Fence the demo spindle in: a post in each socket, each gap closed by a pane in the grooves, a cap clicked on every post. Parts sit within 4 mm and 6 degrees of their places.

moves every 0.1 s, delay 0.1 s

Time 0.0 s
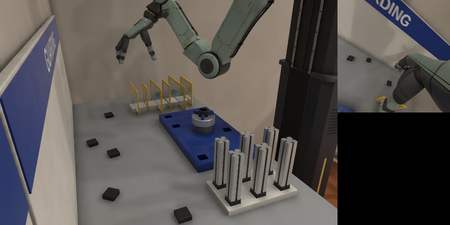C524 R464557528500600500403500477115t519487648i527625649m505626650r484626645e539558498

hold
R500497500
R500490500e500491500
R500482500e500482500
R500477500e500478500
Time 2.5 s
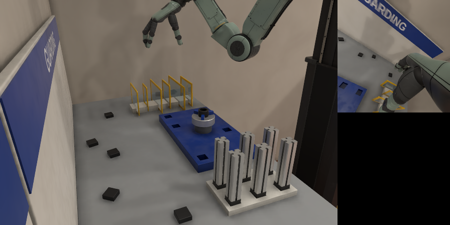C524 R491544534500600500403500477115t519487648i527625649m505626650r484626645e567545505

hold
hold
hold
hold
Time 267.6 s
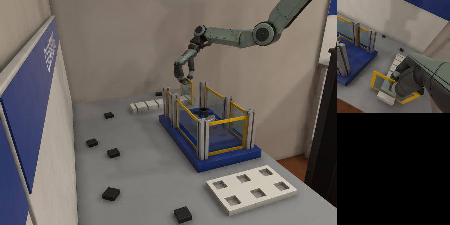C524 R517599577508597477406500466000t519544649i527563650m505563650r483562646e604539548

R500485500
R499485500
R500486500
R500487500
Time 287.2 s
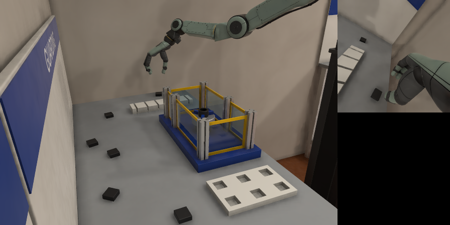C524 R479595610497600500400497496052t519521649i527592650m505592650r484593645e578535563

R500516500e499518500
R500518500e499519500
R500520500e499519500
R500519500e499519500
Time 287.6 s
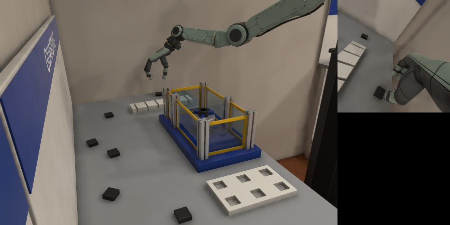C524 R479604610497600500400497496052t519521649i527592650m505592650r484593645e578544563

R500519500e499519500
R500519500e500519500
R500519500e500519500
R500518500e500519500
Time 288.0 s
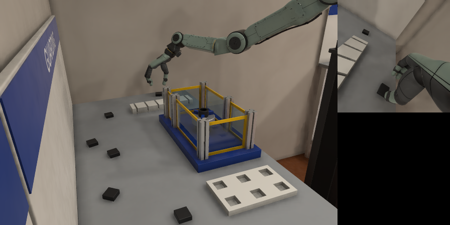C524 R479612610497600500400497496052t519521649i527592650m505592650r484593645e578552563

R500517500e500519500
R500513500e500520500
R500508499e500515500
hold
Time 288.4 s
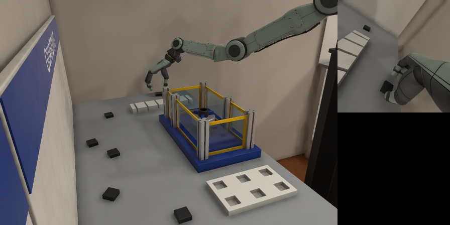C524 R479618610497600500400497496052t519521649i527592650m505592650r484593645e578559563

hold
hold
R501501500
hold
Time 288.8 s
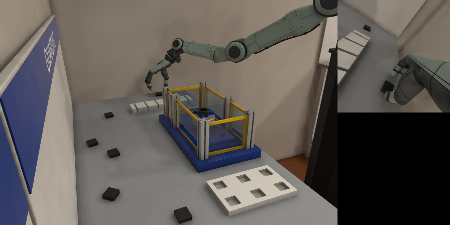C524 R479618610497600500400497496052t519521649i527592650m505592650r484593645e578560563

R500501500
R500503500
R501505500
R501505501
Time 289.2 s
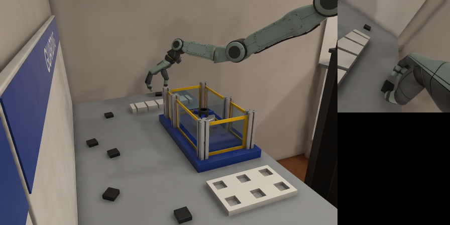C524 R479619610497600500400497496052t519521649i527592650m505592650r484593645e578560563

R501505501
R501505501
R501506500
R500506500
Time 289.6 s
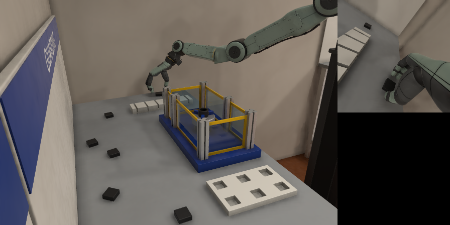C524 R479621610497600500400497496052t519521649i527592650m505592650r484593645e579560563

R500506499
R500505499
R500504499
R500502500
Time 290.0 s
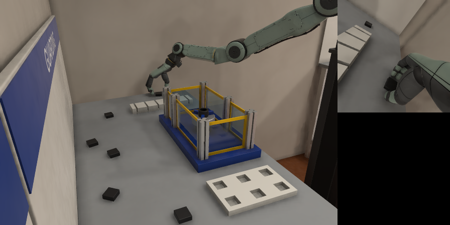C524 R479624610497600500400497496052t519521649i527592650m505592650r484593645e579560563

R500501500
R500501500
R500501500
R500501500
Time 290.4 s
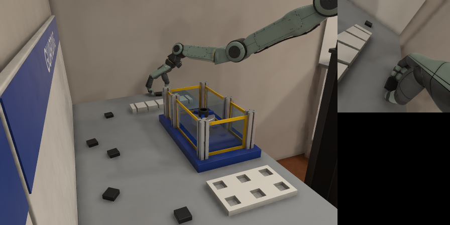C524 R479625610497600500400497496052t519521649i527592650m505592650r484593645e578560563

R500501500
R500501500
R500501500
R500502500
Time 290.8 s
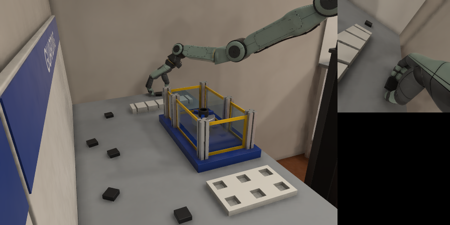C524 R479625610497600500400497496052t519520649i527592650m505592650r484593645e578559563

hold
R500500500
hold
hold
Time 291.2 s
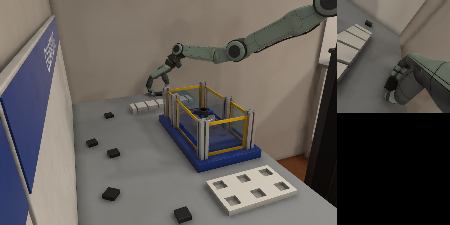C524 R479625610497600500400497496052t519520649i527592650m505592650r484593645e578559563

hold
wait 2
R500501500500500499500t500504500i500497500m500497500r500499500
R500501500500500498500t500507500i500494500m500494500r500495500
R500501500500500498500t500507500
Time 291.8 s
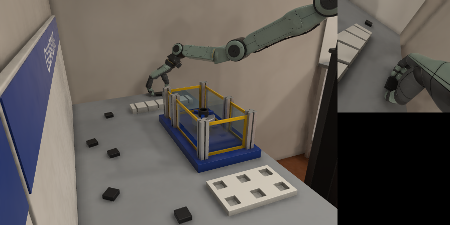C524 R479625610498600500400498496047t519523649i527589650m505589650r484591645e577558564

Rt500505500i500494500m500494500r500495500
R500500499t500505500i500494500m500494500r500495500
Rt500505500i500494500m500494500r500495500
Rt500505500i500494500m500494500r500495500
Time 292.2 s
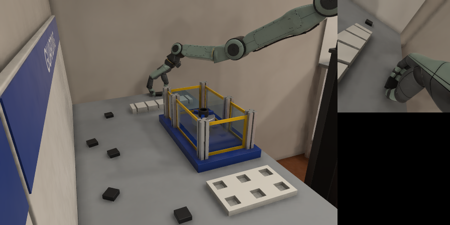C524 R479625610499600500400499496035t519528649i527582650m505582651r484584645e577557564

Rt500504499i500497499m500498499r500495500
Rt501514497i500492498m500496498r500493500
Rt502524493i500488496m500494497r500494500
Rt502527492i500486496m500492497
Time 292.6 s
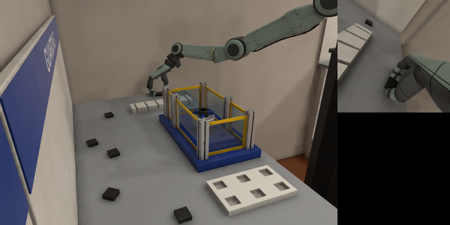C524 R479625610499600500400499496032t519530649i527581650m505581650r484577645e577558564

Ri500485496m500491497r500498500
Ri500484496r500498500
hold
hold
R500497500e500497500
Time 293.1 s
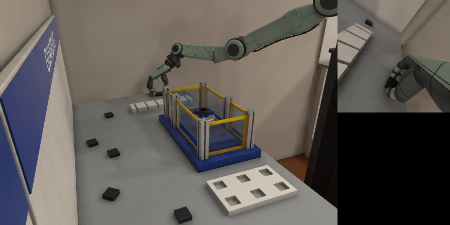C524 R479625610499600500400499496031t519531648i528581650m505581650r484574645e577558564

R500491500e500491500
R500484500e500484500
R500479500e500481500
R500475500e501482499
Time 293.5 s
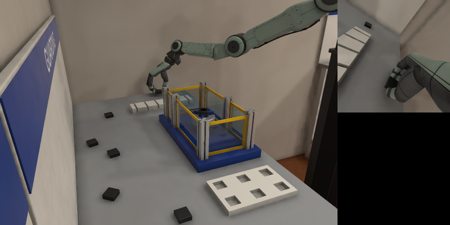C524 R479620610499600500400499496031t519531648i528581650m505581650r484574645e577554564

R501477500e501483499
R500480500e500481500
R500483500e500481500
R500483500e500482500
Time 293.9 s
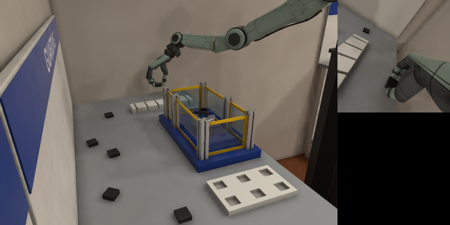C524 R479610610499600500400499496031t519531648i528581650m505581650r484574645e577546564

R500483500e500482500
R500481500e500482500
R500481499e500482499
R500481499e500481499
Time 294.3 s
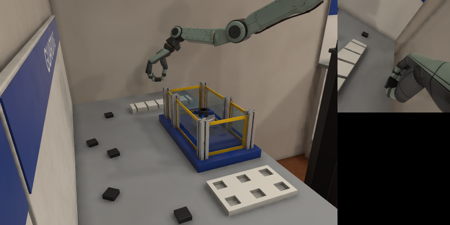C524 R479601610499600500400499496031t519531648i528581650m505581650r484574645e577536564

R500481500e500480500
R500481500e500481500
R501481500e500482500
R501481500e500481500
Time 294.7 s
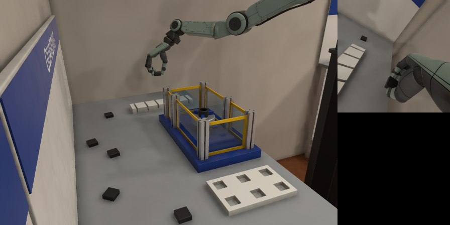C524 R479594610499600500400499496031t519531648i528581650m505581650r484574645e577529564

R500481500e500480500
R500483500e500480500
R500488500e499479500
R500494500e499487500
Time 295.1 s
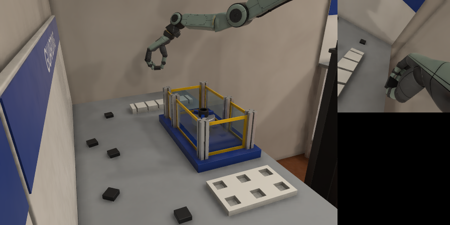C524 R479586610499600500400499496031t519531648i528581650m505581650r484574645e577518564

hold
hold
hold
hold
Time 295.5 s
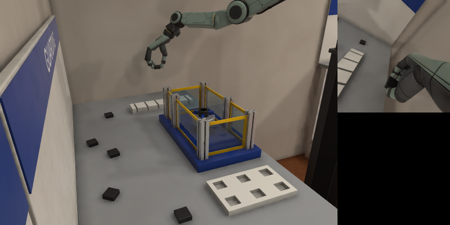C524 R479585610499600500400499496031t519531648i528581650m505581650r484574645e577517564

R503496494
R507493488500499500500
R510490482
R512487479500499500500
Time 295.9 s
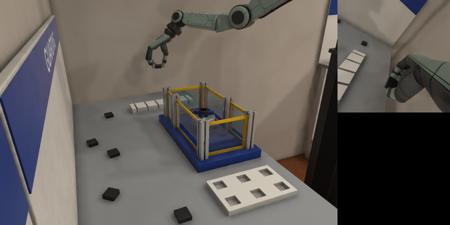C524 R482582606499600500400499495031t519531648i528581650m505581650r484574645e581526560

R514486476
R516486473500498499500
R518486470
R520489466499498499500
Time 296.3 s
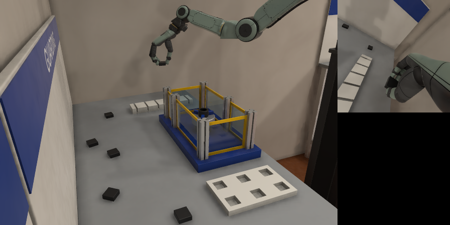C524 R489576594499600501400499494031t519531648i528581650m505581650r484574645e588538552

R522493461499497499500
R522498459499496499500t503524493i499483495m501490497
R523501459499496499500
R523501458499497499500
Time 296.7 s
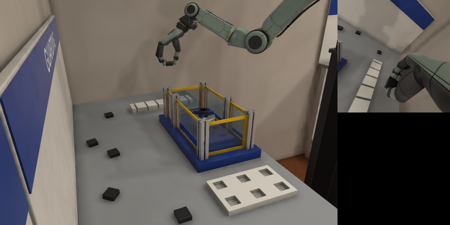C524 R499574577499600501401499489031t520531648i527581650m506581650r484574645e596549542

R522501458499497499500
R522501458499496499500
R523501459499496499500
R524500459499496499500
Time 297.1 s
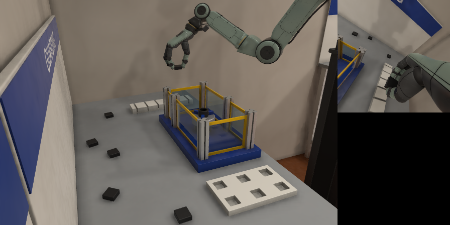C524 R509575559499600501401499484031t520531649i527581650m506581650r484574645e606557532

R525499459499496499500
R524500459499497499500
R523500460499497499500
R523501459499496499500
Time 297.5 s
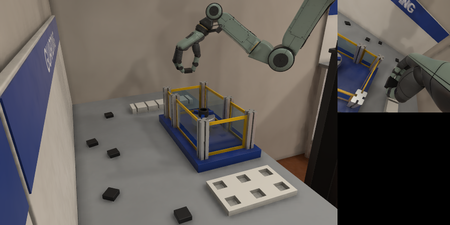C524 R520574541499600500402499479031t520531649i527581650m506581650r484574645e616563523

R522502458499496500500
R522501458499497500500
R521499460499497499500
R522499460499496499500
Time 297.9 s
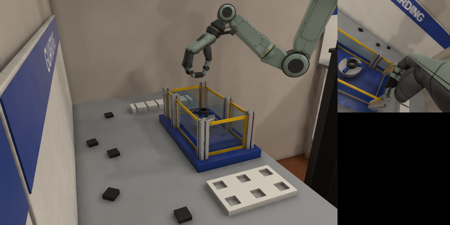C524 R529574522499600500403499475031t520531649i527581650m506581650r484574645e626566515

R523500459499496499500
R523500460500497499500
R522500460500497500500
R522500460499497500500
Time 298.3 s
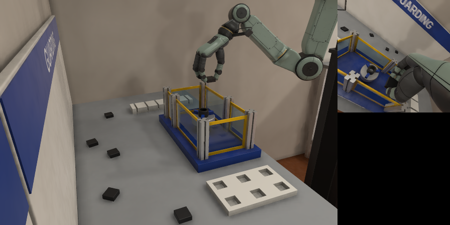C524 R540574504499600501405499470031t520531649i527581650m506581650r484574645e636568511

R522502461499497500500
R522505464499497500500
R521509468
R516509475
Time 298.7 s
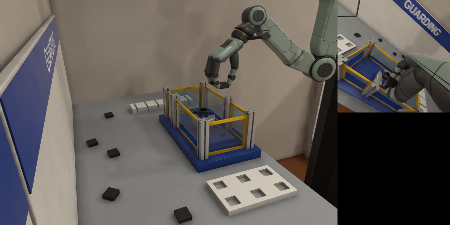C524 R549577488499600500406499467031t520531648i527581650m506581650r484574645e647568510

R511507483
R505504492
hold
hold
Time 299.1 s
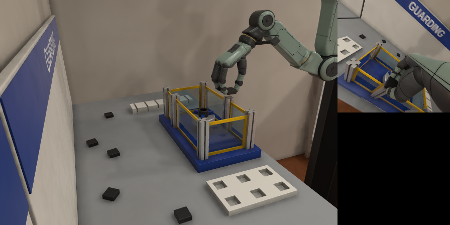C524 R552579484499600500406499466031t520531649i527581650m506581650r484574645e651568510

hold
Rt501524493
hold
hold
R499503500
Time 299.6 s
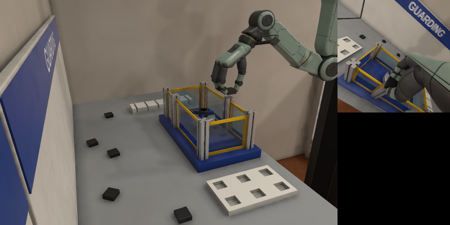C524 R552579484499600499406499466031t520531648i527581650m506581650r484574645e651568510

R499506500500499500500
R499507500
R499507500
R500506500
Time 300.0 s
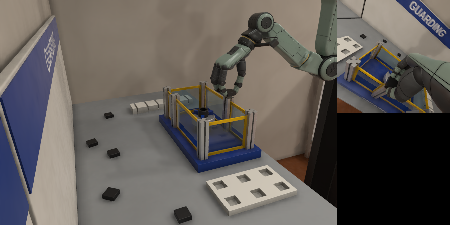C524 R552581484499600500406499466031t520531648i527581650m506581650r484574645e652568510

R500503500
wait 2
R500500500
hold
R500500500500499500500
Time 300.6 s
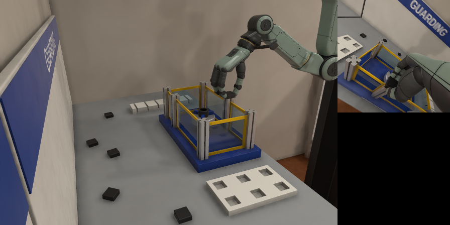C524 R552582484499600499406499466031t520531648i527581650m506581650r484574645e652568510

hold
hold
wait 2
R500500500500501501500
hold
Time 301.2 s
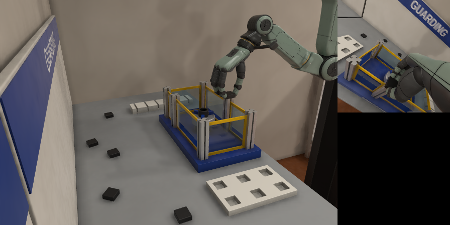C524 R552582484499600499406498465031t520531648i527581650m506581650r484574645e653568510

R501501500
R501502500
R500502500
R500502500
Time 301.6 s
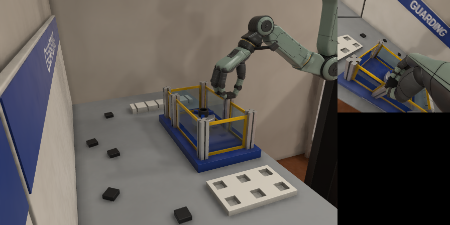C524 R552583484498600500406498466031t520531648i527581650m506581650r484574645e654568511

R500502499
R500502500
hold
R500502500
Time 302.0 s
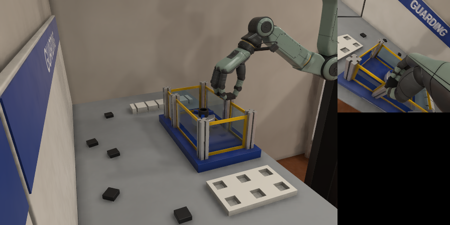C524 R552584484498600499406498466031t520531648i527581650m506581650r484574645e654568511

R500502500
R500502500
hold
R500501500
